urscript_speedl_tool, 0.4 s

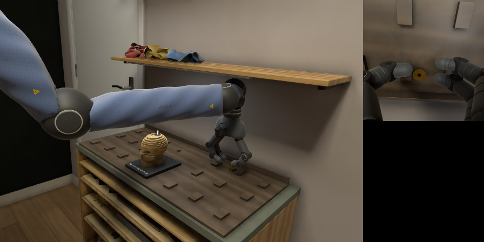R 179 395 839, 1 100 1, -71 0 70, 36, tips 0 -30 158, 15 29 160, -15 28 160. Base. Camera 441, 1 28 96, 100 -4 0

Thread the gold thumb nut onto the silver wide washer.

speedl(in_tool([0.001, -0.002, -0.001, 0.00, 0.00, 0.00]), a=5)
rq_move(194)
set_thumb([0.000, 0.000, 0.000])
set_index([0.000, 0.000, 0.000])
set_middle([0.000, 0.000, 0.000])
set_base([0.079, -0.021, 0.001])
